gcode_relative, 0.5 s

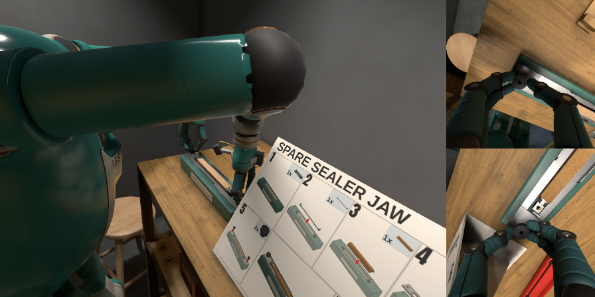R 436 -67 79, 0 0 -100, 65 76 0, 19, tips 0 -18 145, 12 17 146, -12 18 146. L 382 244 83, 0 0 -100, 59 -80 0, 19, tips 0 19 145, 12 -18 146, -12 -17 146. Base. Camera 182 -606 486, 31 85 -42, 94 -32 5

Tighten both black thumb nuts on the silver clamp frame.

T1 G91 G1 X-0.4 Y0.1 Z-0.2 A0.0 B0.0 C-17.9 S0.0
T1 M100 (thumb) 0.0 30.6 -17.9
T1 M100 (index) 0.0 -23.3 -11.4
T1 M100 (middle) 0.0 -23.9 -10.4
T2 G91 G1 X-0.6 Y0.0 Z-0.4 A0.0 B0.0 C-18.6 S0.0
T2 M100 (thumb) 0.0 -32.9 -19.4
T2 M100 (index) 0.0 26.8 -11.8
T2 M100 (middle) 0.0 26.8 -12.0
